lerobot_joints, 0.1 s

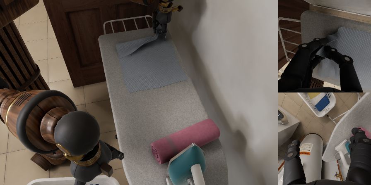R joints 54 0 62 0 -115 -90, 700 -237 1114, 0 0 -100, 0 100 0, 126, tips 0 -75 145, 23 74 147, 0 74 147, -23 74 147. L joints 15 36 84 26 -109 135, 476 518 950, -17 14 -98, 76 -61 -22, 0, tips 0 8 145, 23 0 145, 0 -8 148, -23 2 146. Torso joints 905. Camera 885 -338 1719, -31 50 -81, 85 53 0
{"right_j1.pos": 53.6, "right_j2.pos": 0.0, "right_j3.pos": 61.6, "right_j4.pos": 0.0, "right_j5.pos": -115.2, "right_j6.pos": -90.0, "right_grip.pos": 100, "right_thumb_x.pos": 0.0, "right_thumb_y.pos": -75.3, "right_thumb_z.pos": 145.1, "right_index_x.pos": 23.0, "right_index_y.pos": 73.6, "right_index_z.pos": 146.7, "right_middle_x.pos": 0.0, "right_middle_y.pos": 73.6, "right_middle_z.pos": 146.7, "right_ring_x.pos": -23.0, "right_ring_y.pos": 73.6, "right_ring_z.pos": 146.7, "left_j1.pos": 15.1, "left_j2.pos": 35.6, "left_j3.pos": 83.7, "left_j4.pos": 25.7, "left_j5.pos": -108.9, "left_j6.pos": 135.2, "left_grip.pos": 0, "left_thumb_x.pos": 0.0, "left_thumb_y.pos": 8.1, "left_thumb_z.pos": 145.4, "left_index_x.pos": 23.0, "left_index_y.pos": 0.1, "left_index_z.pos": 145.4, "left_middle_x.pos": 0.0, "left_middle_y.pos": -8.2, "left_middle_z.pos": 147.8, "left_ring_x.pos": -23.0, "left_ring_y.pos": 1.5, "left_ring_z.pos": 145.5, "t1.pos": 904.8}

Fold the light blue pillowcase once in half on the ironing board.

{"right_j1.pos": 53.6, "right_j2.pos": 0.0, "right_j3.pos": 61.6, "right_j4.pos": 0.0, "right_j5.pos": -115.2, "right_j6.pos": -90.0, "right_grip.pos": 100, "right_thumb_x.pos": 0.0, "right_thumb_y.pos": -75.3, "right_thumb_z.pos": 145.1, "right_index_x.pos": 23.0, "right_index_y.pos": 73.6, "right_index_z.pos": 146.8, "right_middle_x.pos": 0.0, "right_middle_y.pos": 73.6, "right_middle_z.pos": 146.8, "right_ring_x.pos": -23.0, "right_ring_y.pos": 73.6, "right_ring_z.pos": 146.8, "left_j1.pos": 15.4, "left_j2.pos": 35.2, "left_j3.pos": 83.5, "left_j4.pos": 25.3, "left_j5.pos": -109.1, "left_j6.pos": 135.2, "left_grip.pos": 0, "left_thumb_x.pos": 0.0, "left_thumb_y.pos": -1.0, "left_thumb_z.pos": 141.3, "left_index_x.pos": 23.0, "left_index_y.pos": 1.3, "left_index_z.pos": 144.3, "left_middle_x.pos": 0.0, "left_middle_y.pos": -0.5, "left_middle_z.pos": 144.7, "left_ring_x.pos": -23.0, "left_ring_y.pos": 2.8, "left_ring_z.pos": 144.4, "t1.pos": 904.8}
